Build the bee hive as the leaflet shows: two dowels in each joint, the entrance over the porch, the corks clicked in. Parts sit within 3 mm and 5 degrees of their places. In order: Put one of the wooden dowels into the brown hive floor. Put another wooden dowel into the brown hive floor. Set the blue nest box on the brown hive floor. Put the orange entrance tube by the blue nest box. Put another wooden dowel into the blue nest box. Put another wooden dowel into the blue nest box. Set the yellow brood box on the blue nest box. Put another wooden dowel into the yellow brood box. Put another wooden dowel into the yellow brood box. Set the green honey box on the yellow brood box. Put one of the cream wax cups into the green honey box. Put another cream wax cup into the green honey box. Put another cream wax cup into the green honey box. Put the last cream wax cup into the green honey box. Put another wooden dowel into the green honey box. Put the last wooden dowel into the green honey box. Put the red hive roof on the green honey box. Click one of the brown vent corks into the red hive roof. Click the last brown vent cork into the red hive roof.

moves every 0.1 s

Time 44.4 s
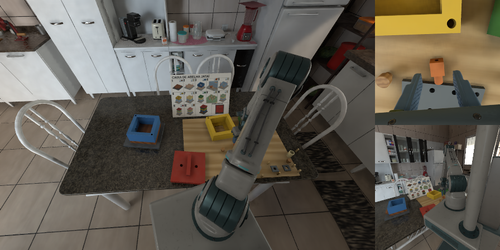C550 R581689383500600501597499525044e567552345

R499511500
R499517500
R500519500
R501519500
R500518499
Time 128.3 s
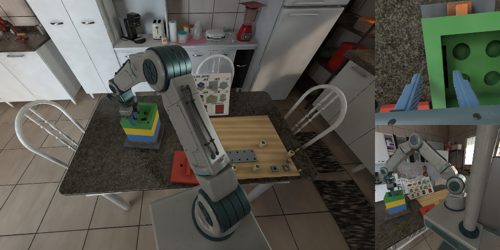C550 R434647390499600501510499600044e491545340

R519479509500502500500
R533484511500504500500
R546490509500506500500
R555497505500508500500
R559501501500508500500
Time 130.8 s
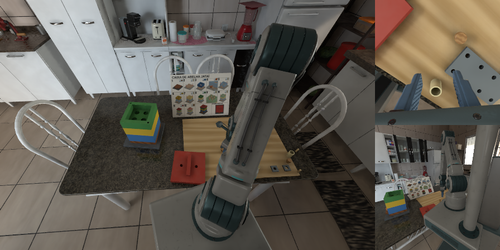C550 R559676355500600501569499572044e550533331

R534527468500508500500
R526526470500507500500
R517523476500506500500
R508518484
R503511491500502499500
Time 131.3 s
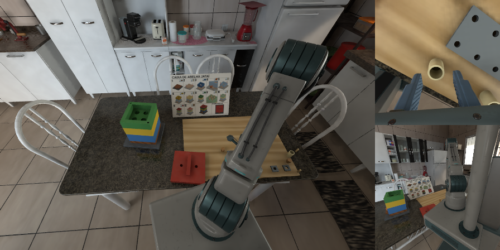C550 R568688343500600501576499565044e564542336

hold
hold
hold
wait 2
R499506500
R499512500499500500500
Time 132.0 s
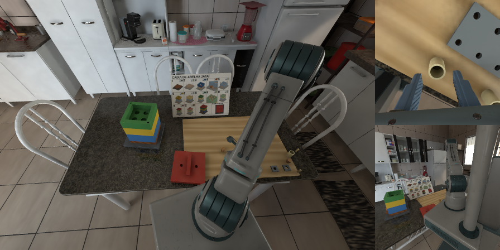C550 R569689343501600501577499564044e564543338

R500518501
R500519501
R500516500
R500511500
hold
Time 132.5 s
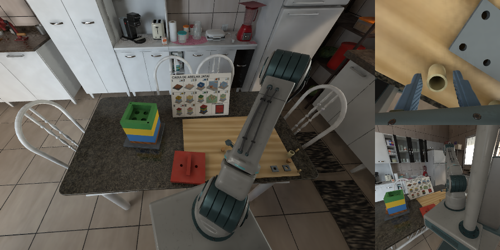C550 R568697343501600500577499564044e566551344

hold
hold
R500500499500500501460
R500500499500500501460
R500500500500500500473
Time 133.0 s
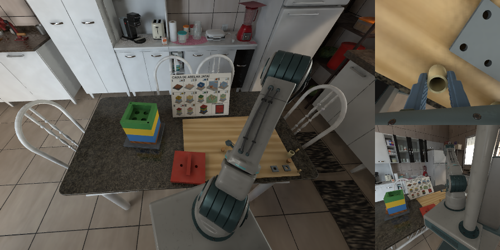C550 R569698343500600500577500564027e567551344

hold
R500499500
R501492500
R500483503
R496473510
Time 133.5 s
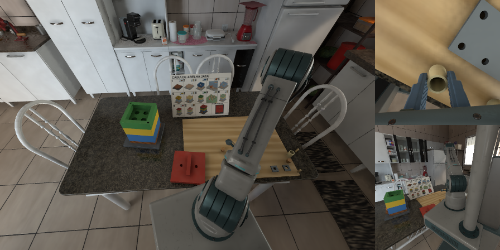C550 R568694343500600501577499564027e565548342

R491467517
R483463525
R475463530
R468465532
R464468532
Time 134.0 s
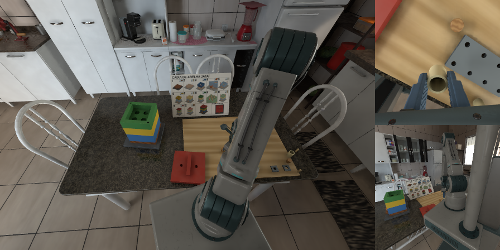C550 R559677355500600500577499564027e551534333

R461471531
R459474530500501500500
R457475530
R456476529e469493495
R455478528e472495496
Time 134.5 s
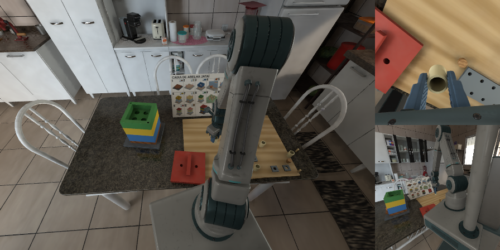C550 R538663371501600500577499564027e534528328

R454480527
R453481526
R452481525
R450482524
R449483523
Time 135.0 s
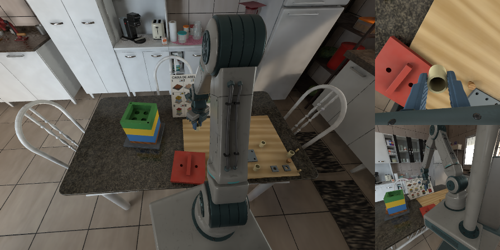C550 R514653384500600500577500564027e522528328

R449483522
R449484521
R448485519
R447486518
R446487517
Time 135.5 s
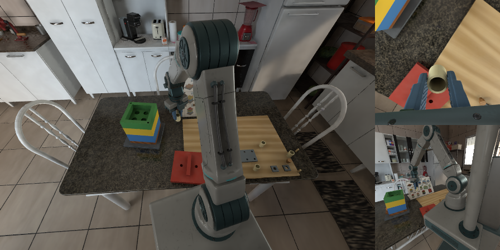C550 R488645394500600500577500564027e512531331

R445488515
R445489513
R444490511
R444492509
R444494506
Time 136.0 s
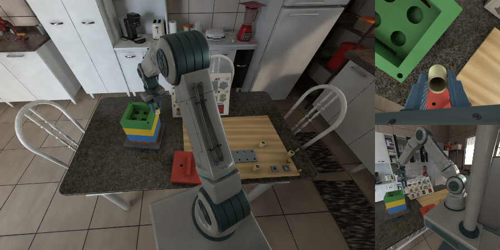C550 R460639401500600500577500564027e499538336

R450498501
R458501497
R472505494
R484506494500501501500
R494504496
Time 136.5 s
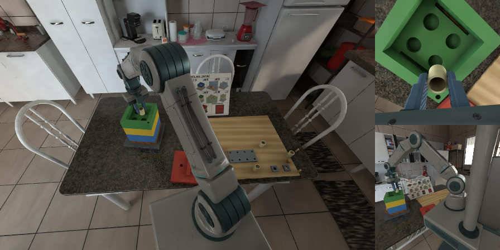C550 R442640400500600500577500563027e490543338

hold
hold
hold
R500506500
R500512500
R500518500
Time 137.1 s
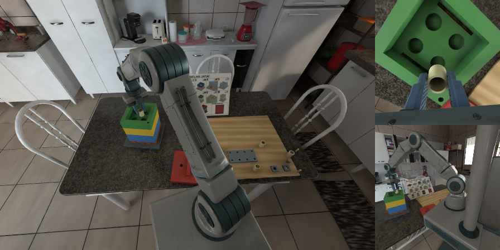C550 R441642400499600500578501563027e489544338

R500519500
R501519500
R500516500
R500512500
R500509500
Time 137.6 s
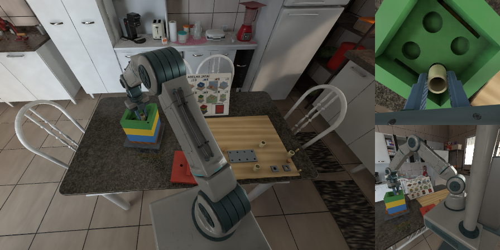C550 R441651400499600500578501563027e487548341

R501507500
R501507500
R500507500
R500507500
hold
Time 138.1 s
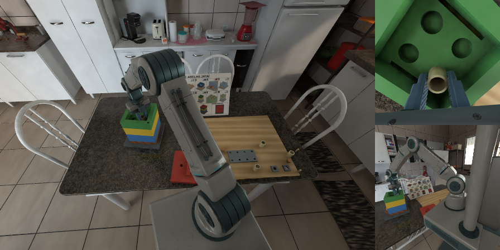C550 R441655400499600500578501563027e487549342

hold
R500501500500499500517
hold
hold
hold
R500498500
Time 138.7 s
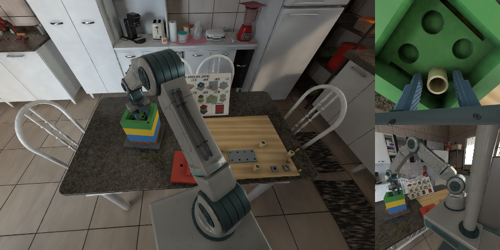C550 R441655400499600500577501564044e487549342

R500490500500501500500
R501481500
R503476500
R508478500
R520483499
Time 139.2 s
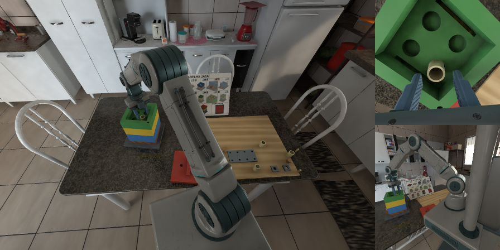C550 R442647400499600500578501563044e489545339

R533489497
R547494496
R555498495
R560501495
R560503494
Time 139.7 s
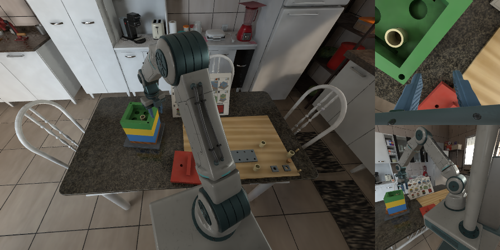C550 R465644397499600500578501563044e502536335

R560504495
R560505495
R560506495
R559507494
R559508495
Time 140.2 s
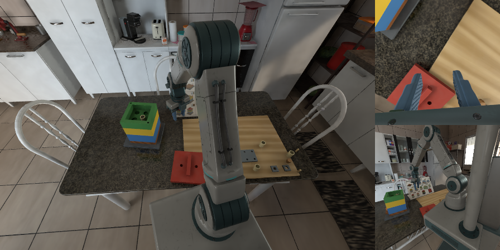C550 R495647394499600500578501563044e515531332

R559509495
R559509495
R559509494500499500500
R559510495
R559511495
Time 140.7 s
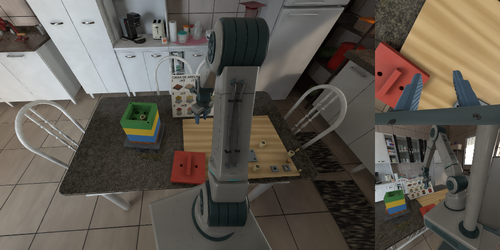C550 R525652392499600500577501564044e528530332

R559512495
R559512494
R558512495
R558513495
R558514495
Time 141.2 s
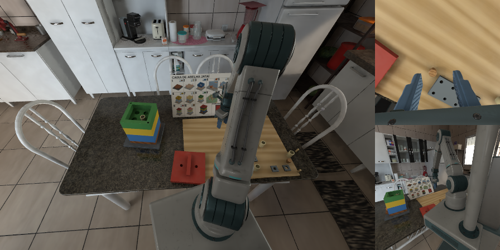C550 R555658389499600500577500564044e542533334

R558514495
R558515495
R557516495
R557517495
R556518495
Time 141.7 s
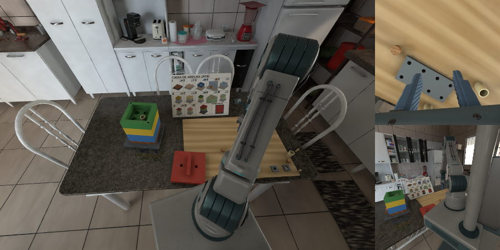C550 R584666386499600500577500564044e559540336

R556520495500499499500
R556522496
R555524496
R552526495
R543528495
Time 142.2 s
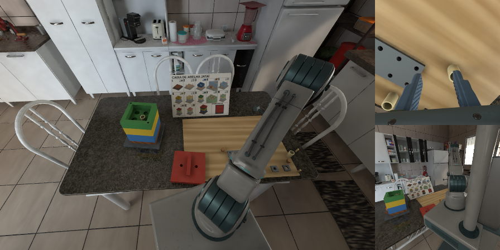C550 R612677383500600500576500564044e577553338

R534528497
R520524499
R510518499
R503509500
R501503500
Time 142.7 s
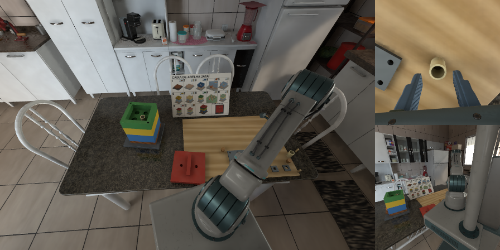C550 R622688382500600500577500564044e585563339

hold
hold
hold
R500505500
R500512500
R499518500
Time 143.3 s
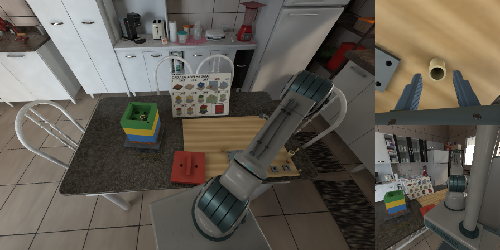C550 R622690382500600500577500564044e585564340

R499519500
R499515500
R500511499501500500500
hold
hold
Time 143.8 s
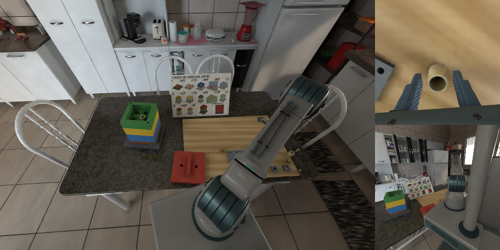C550 R622697382500600501577499564044e587569342

R500500500
hold
hold
R500500500500500500460
R500500500500500500460
R500500500500500500461
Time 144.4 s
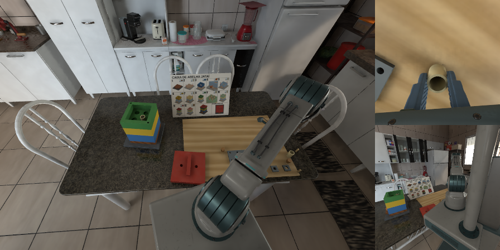C550 R622697382500600501577499564026e587569342

hold
R500495500
R499487500
R494476501
R486467502
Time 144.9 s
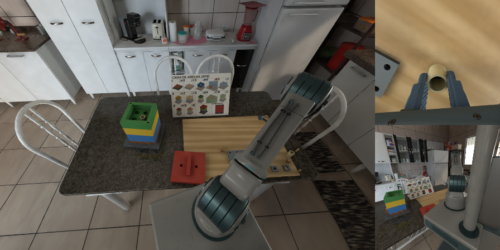C550 R620691382500600501577499564026e586565340

R475462505
R464463506
R456466507
R451470508
R449473508
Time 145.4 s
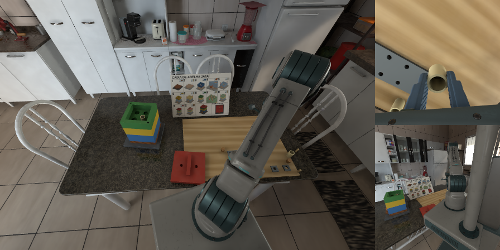C550 R600673386500600501577499564026e572549338

R448476508
R448477508
R447479509
R447480509
R446482509
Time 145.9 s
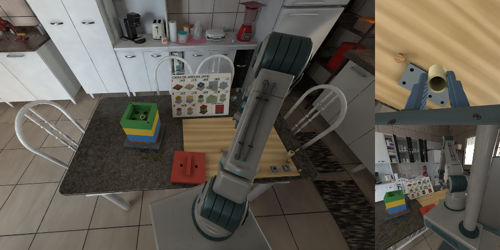C550 R574663390500600501577499564026e554538337

R446482509
R446483508
R446484509
R445485509
R445485509
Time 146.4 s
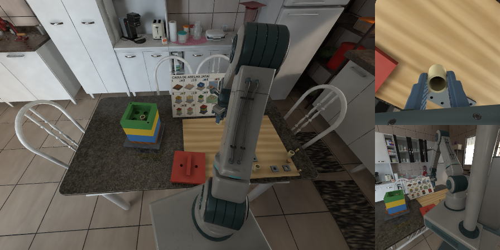C550 R546654395500600501577499564026e539533335

R445486509
R445487509500501501500
R445487509
R445487509
R444488509
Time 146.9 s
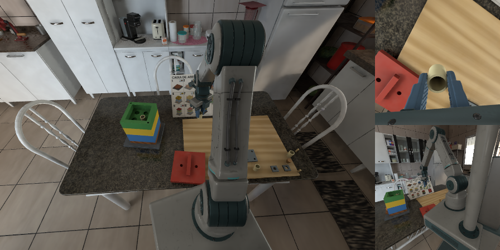C550 R518648400499600501577500564026e527531334

R444489509
R444489509
R444490509500500500500
R444490509
R444491510
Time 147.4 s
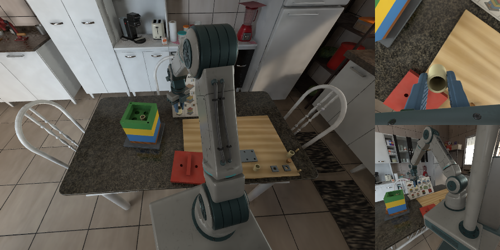C550 R490642405499600501577500564026e515534336

R444491510
R444493509
R443494509
R443495509
R443495509
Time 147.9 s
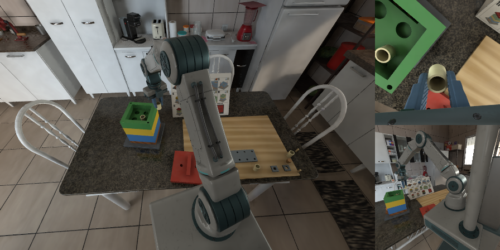C550 R461639410499600500577500564026e501540340

R447498508
R454500507
R465504506
R478506504
R489506502
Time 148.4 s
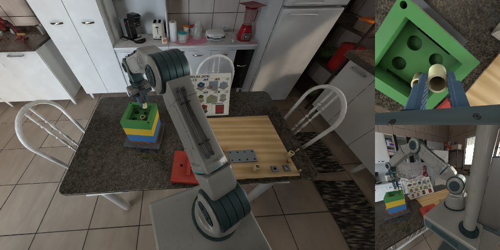C550 R443640413499600500577500564026e490550345

hold
R499500500
R500500500
hold
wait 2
R501506500
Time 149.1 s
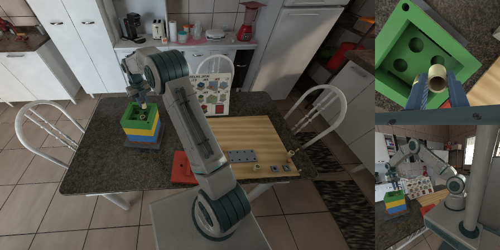C550 R442640413499600501577500564026e490551345

R501512500
R501518500
R500519500
R500518500
R500516500
